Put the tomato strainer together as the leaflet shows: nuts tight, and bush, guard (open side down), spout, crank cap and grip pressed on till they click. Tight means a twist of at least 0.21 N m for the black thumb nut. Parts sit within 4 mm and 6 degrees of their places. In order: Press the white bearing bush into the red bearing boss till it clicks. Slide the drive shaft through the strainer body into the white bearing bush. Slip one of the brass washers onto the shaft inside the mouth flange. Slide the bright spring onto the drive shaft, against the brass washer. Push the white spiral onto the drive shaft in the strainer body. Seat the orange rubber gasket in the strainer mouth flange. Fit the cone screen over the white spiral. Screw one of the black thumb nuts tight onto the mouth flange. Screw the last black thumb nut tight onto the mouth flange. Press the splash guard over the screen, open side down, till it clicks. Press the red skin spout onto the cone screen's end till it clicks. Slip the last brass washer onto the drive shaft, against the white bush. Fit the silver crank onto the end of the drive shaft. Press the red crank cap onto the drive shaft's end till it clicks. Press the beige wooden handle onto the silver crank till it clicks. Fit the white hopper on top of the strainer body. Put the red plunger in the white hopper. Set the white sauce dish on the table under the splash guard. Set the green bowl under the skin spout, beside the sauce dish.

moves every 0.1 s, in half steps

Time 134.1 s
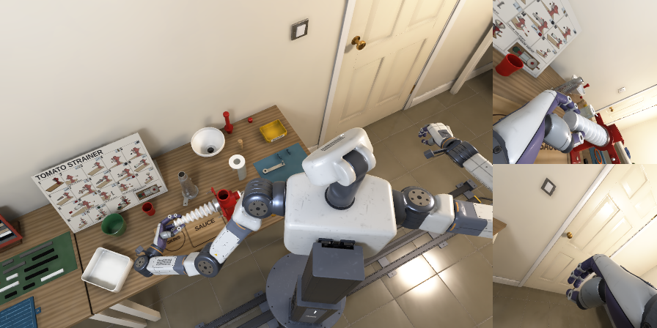C559 R659786442496593538490462592008t515535625i523559625m506559625r490540566l478539560e689731326 L407827376589494544543486411031t515476624i523431625m506429625r489457556l478458551e448797327

L504504500498500505500
hold
hold
hold
hold
L504498503499502503500
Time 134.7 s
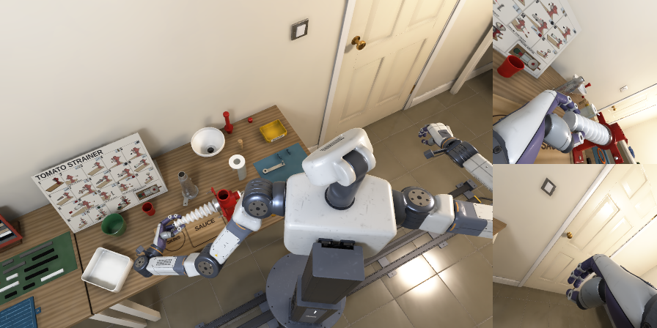C559 R659786442496593538490462592008t515535625i523559625m506559625r490540566l478539560e689731326 L407828375590497544544486411031t515476624i523431625m506429625r489457556l478458551e448796327

L504496503497502504500e502494486
L506496503e503494480
L508498503e507496483
L511500503e510502493
L514500506
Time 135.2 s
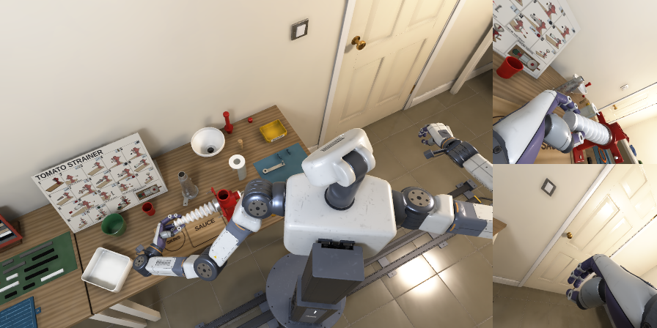C559 R659786442496593538490462592008t515535625i523559625m506559625r490540566l478539560e689731326 L407827375590498544543486411031t515476624i523431625m506429625r489457556l478458551e448795324

L518500509
L501498502
L502500499
L504500503
hold
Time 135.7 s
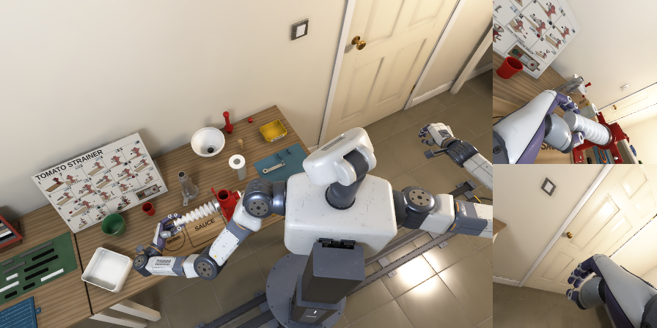C559 R660786442496593538490462592008t515535625i523559625m506559625r490540566l478539560e689731326 L407827376590498544543486411031t515476624i523431625m507430625r489457556l478458551e447795324

hold
hold
hold
L503506501502500495500
L502510499506500490500
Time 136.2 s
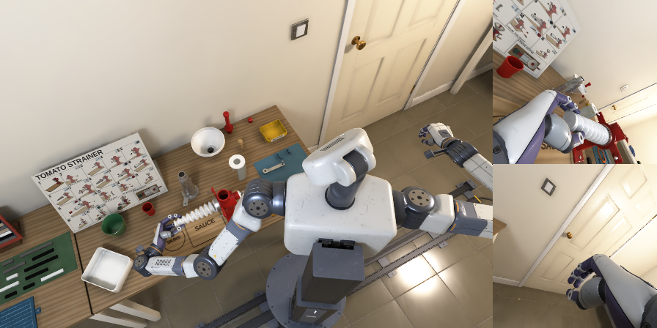C559 R659786442496593538490462592008t515535625i523559625m506559625r490540566l478539560e689731326 L407828375590496544543486411031t515476624i523431625m507430625r489457556l478458551e447795325

L502512499507500487500
L503512501507500487500
hold
L504504503
L504502503499502503500
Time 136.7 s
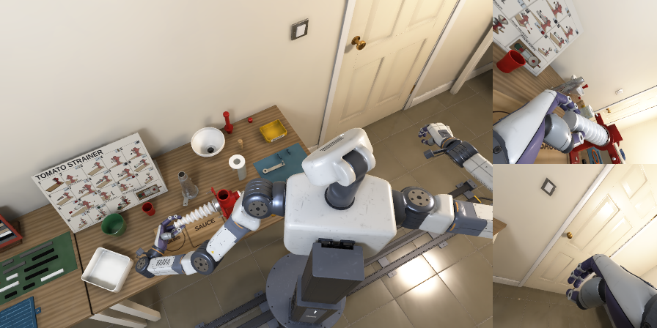C559 R659786442496593538490462592008t515535625i523559625m506559625r490540566l478539560e689731326 L406830375589489544542486410031t515476624i523431625m506430625r489457556l478458551e444795329

L504500500497500506500
L504498500496500509500
L504498498496500509500
L501496502496502509500
L503496501496500509500
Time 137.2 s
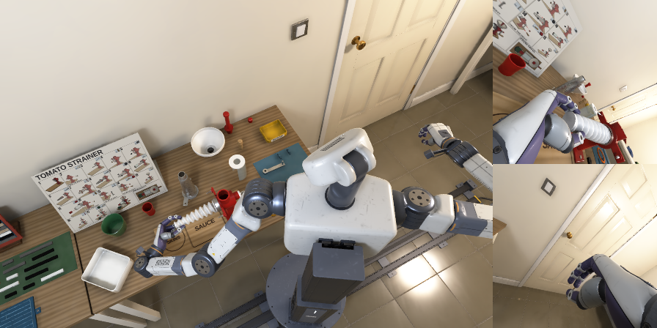C559 R659786442496593538490462592008t515535625i523559625m506559625r490540566l478539560e689731326 L406829375590496544543486411031t515476624i523431625m506430625r489457556l478458551e446795327

L503494501497500506500t503471490i499514496m499516494
L502494499
L503492501
L501492502
hold
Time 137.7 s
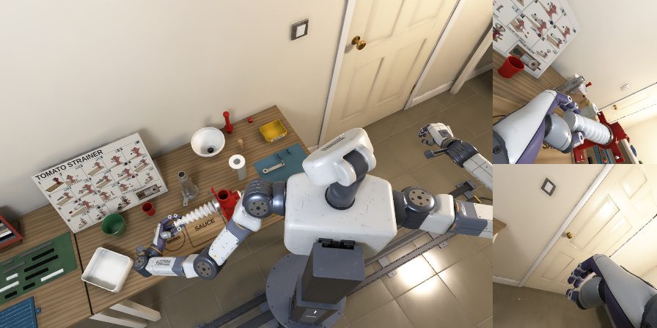C559 R659786442496593538490462592008t515535625i523559625m506559625r490540566l478539560e689731326 L406828375590498544543486411030t515476624i524432625m506430625r489457556l478458551e447795325

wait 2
L502500499
L504498500
L507498501
L508498503
L511500503
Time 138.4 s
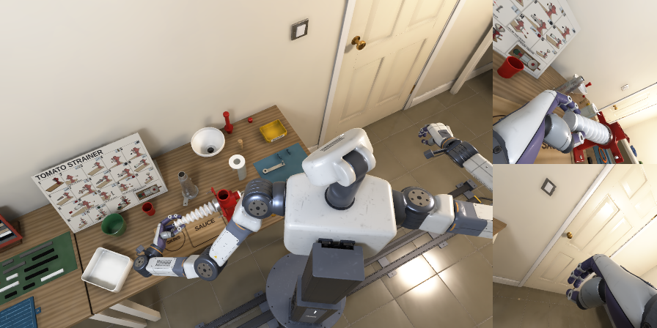C559 R659786442496593538490462592008t515535625i523559625m506559625r490540566l478539560e689731326 L407827375590499544544486411030t515476624i524432625m506430625r489457556l478458551e448795324

L513500507500502500500
L503498501500500500500
hold
L503500501500500500500
hold
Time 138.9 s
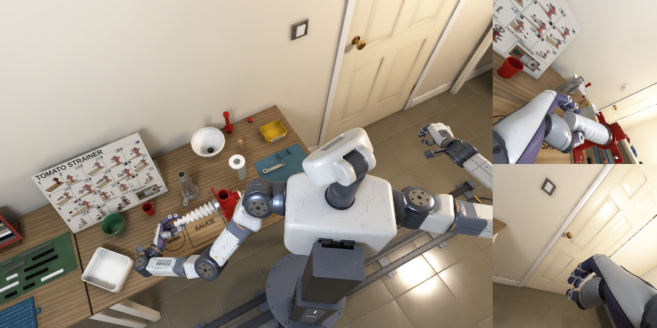C559 R659786442496593538490462592008t515535625i523559625m506559625r490540566l478539560e689731326 L407827375590499544544486411030t515476624i524432625m506430625r489457556l478458551e448795324

hold
hold
hold
L500498504499498503500
L497496508497496504500
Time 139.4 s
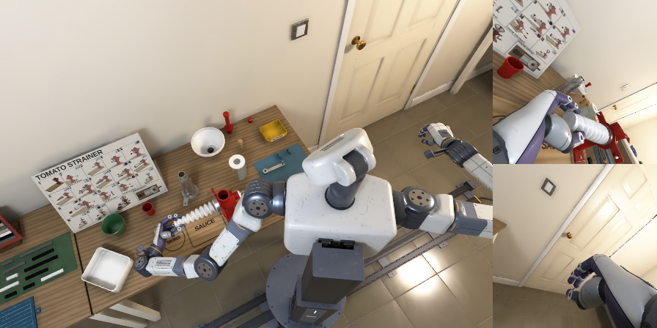C559 R659786442496593538490462592008t515535625i523559625m506559625r490540566l478539560e689731326 L407827375590499544544487411030t515476624i524432625m506430625r489457556l478458551e448795324

L498496505497496504500
L500492504497498504500
L501492502
L501498502501498497500
L501502502503498494500
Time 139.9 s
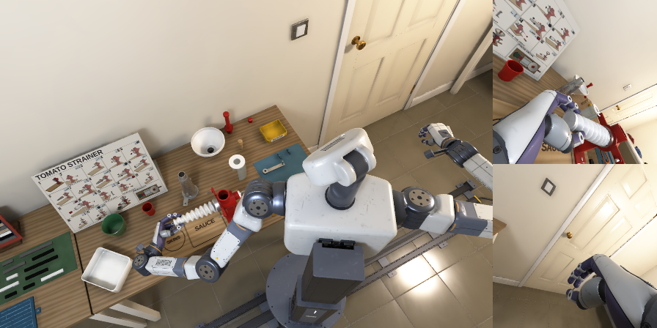C559 R659786442496593538490462592008t515535625i523559625m506559625r490540566l478539560e689731326 L406826376589501546545486412030t515476624i524432625m506430625r489457556l478458551e449796323

L499504503504500491500
L499502503504500491500
L503502501504498491500
L503500501503498494500
L503502501504500495500
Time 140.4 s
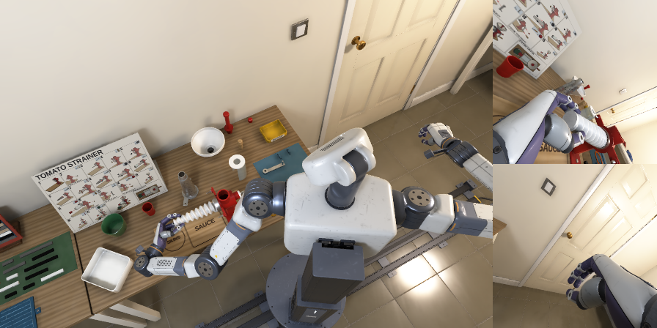C559 R659786442496593538490462592008t515535625i523559625m506559625r490540566l478539560e689731326 L406826376589493546545486412030t515476624i524432625m506430625r489457556l478458551e448796325

L503504501502504499500
L504506498499506503500
L503506496497504506500
L504506498497502506500
hold
